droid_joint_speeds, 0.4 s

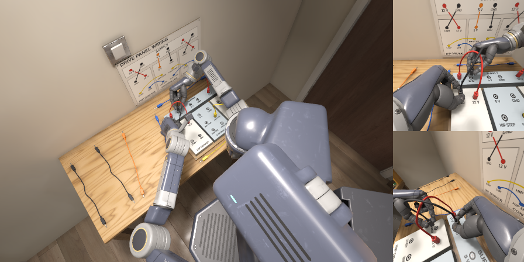R joints 84 49 -41 55 89 -107 -30, 369 -470 85, -13 76 -63, 99 16 -2, 0, tips 16 37 124, 16 59 125, 7 45 63, -10 43 56, -22 42 51. L joints -32 61 -72 63 28 -48 87, 345 -384 85, -24 -53 -82, -90 43 -2, 2, tips 15 -34 124, 16 -57 126, 6 -45 64, -11 -43 56, -22 -41 51. Torso joints 553. Base. Camera 154 71 957, 11 -44 -89, -98 -18 -3

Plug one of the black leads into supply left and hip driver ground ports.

[0.01, 0.01, -0.08, -0.05, 0.03, 0.04, -0.05, 1.00, 0.000, 0.000, 0.000, 0.000, 0.000, 0.000, 0.000, 0.000, 0.000, 0.000, 0.000, 0.000, 0.000, 0.000, 0.000, -0.01, -0.04, 0.00, -0.04, -0.04, 0.06, 0.01, 1.00, 0.000, 0.000, 0.000, 0.000, 0.000, 0.000, 0.000, 0.000, 0.000, 0.000, 0.000, 0.000, 0.000, 0.000, 0.000, 0.000, 0.000, 0.000, 0.000]
